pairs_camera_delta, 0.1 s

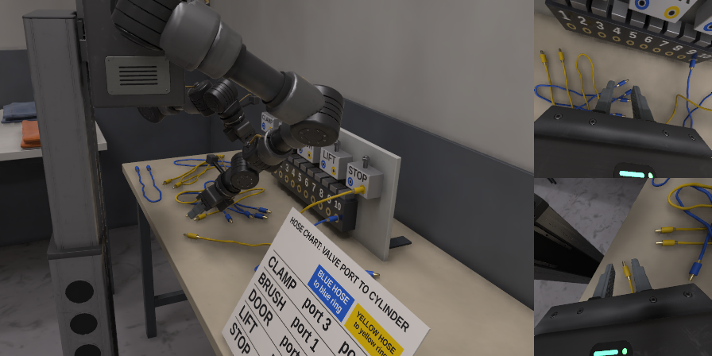R -191 92 1377, -65 53 54, 47 -28 84, 30. L -37 -75 1505, 43 73 53, 43 35 -83, 30. Base. Camera 687, 3 -93 -37

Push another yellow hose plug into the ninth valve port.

R: position x=-6 y=+9 z=+1 rotation rx=+1.3 ry=-4.9 rz=-3.9 | L: position x=+0 y=+0 z=-1
